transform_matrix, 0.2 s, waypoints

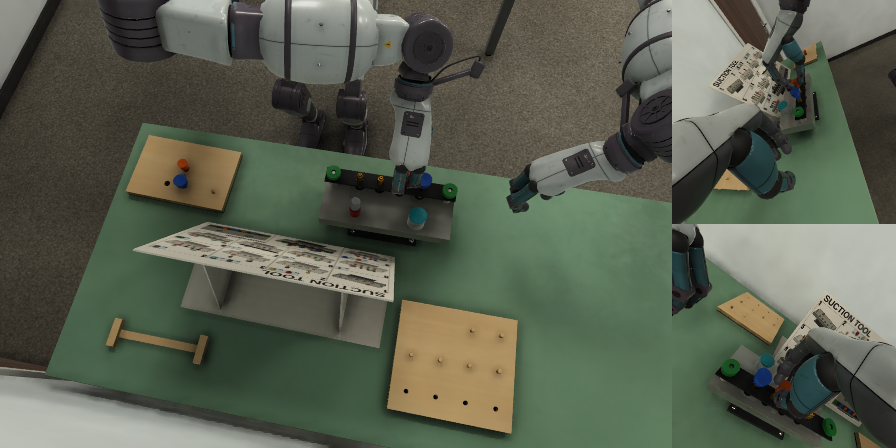R 625 297 951, 3 -5 -100, 100 0 3, 9, tips 22 42 153, 34 68 154, 10 73 154. L 631 542 956, 0 0 -100, -42 91 0, 29, tips 21 -33 153, 33 -82 155, 9 -83 154. Base. Camera 1054 271 1772, -35 -10 -93, -19 98 -3
right matrix: 0.002 0.999 0.035 0.625 0.999 0.000 -0.046 0.297 -0.046 0.035 -0.998 0.951; gripper: 0.009; thumb: 0.022 0.042 0.153; index: 0.034 0.068 0.154; middle: 0.010 0.073 0.154
left matrix: -0.909 -0.417 0.000 0.631 -0.417 0.909 0.003 0.542 -0.001 0.002 -1.000 0.956; gripper: 0.029; thumb: 0.021 -0.033 0.153; index: 0.033 -0.082 0.155; middle: 0.009 -0.083 0.154
base: 0.000 0.000 0.000

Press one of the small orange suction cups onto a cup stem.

right matrix: 0.002 0.999 0.035 0.624 0.999 -0.001 -0.041 0.297 -0.041 0.035 -0.999 0.948; gripper: 0.000; thumb: 0.022 0.060 0.147; index: 0.032 0.063 0.152; middle: 0.008 0.060 0.148
left matrix: -0.909 -0.417 0.000 0.630 -0.417 0.909 0.003 0.542 -0.002 0.002 -1.000 0.956; thumb: 0.022 -0.033 0.153; index: 0.034 -0.082 0.155
